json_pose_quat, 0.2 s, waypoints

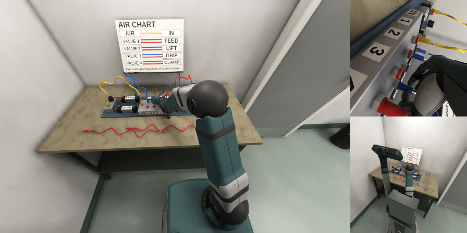R 673 273 925, 86 -22 -47, 25 97 0, 7, tips 17 31 106, 18 63 108, 6 44 72. Base. Head 0 49. Camera 19 173 1473, 66 0 -75, -1 -100 0
{"arm": {"position": [0.673, 0.273, 0.925], "rotation": [0.510, 0.107, 0.851, -0.062], "gripper": 0.007, "thumb": [0.017, 0.031, 0.106], "index": [0.018, 0.063, 0.108], "middle": [0.006, 0.044, 0.072]}, "base": [0.000, 0.000, 0.000], "head": [-0.007, 0.849]}

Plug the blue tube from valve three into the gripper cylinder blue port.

{"arm": {"position": [0.650, 0.280, 0.933], "rotation": [0.511, 0.096, 0.852, -0.056], "thumb": [0.017, 0.031, 0.107], "index": [0.017, 0.063, 0.108]}, "head": [-0.008, 0.849]}
